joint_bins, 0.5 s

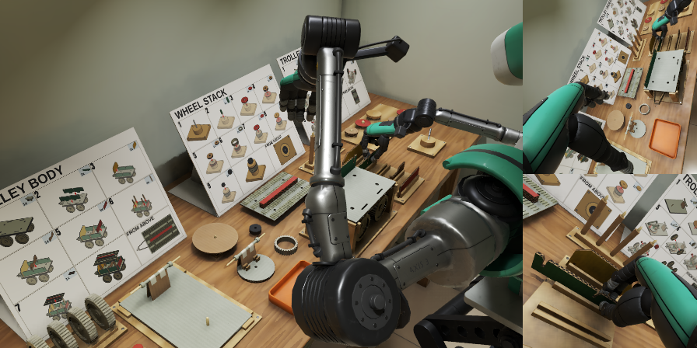R joints 40 45 -39 101 37 -57 24, 591 -198 44, 13 4 -99, 96 25 14, 2, tips 15 35 124, 24 53 126, 6 53 125, -10 40 66, -22 40 59. L joints 107 95 -48 124 117 -95 9, 321 310 414, 0 0 -100, -87 50 0, 96, tips 15 12 123, 21 -106 124, 4 -106 125, -13 -107 122, -28 -104 102. Torso joints 234. Base. Camera -204 829 812, 66 -51 -55, -61 -79 1

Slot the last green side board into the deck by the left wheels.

135 130 132 136 135 115 128 0 129 131 127 127 127 127 128 126 127 128 128 124 129 128 125 128 128 128 128 128 128 128 255 128 128 128 128 128 128 128 128 128 128 128 128 128 128 128 128 128 128 128
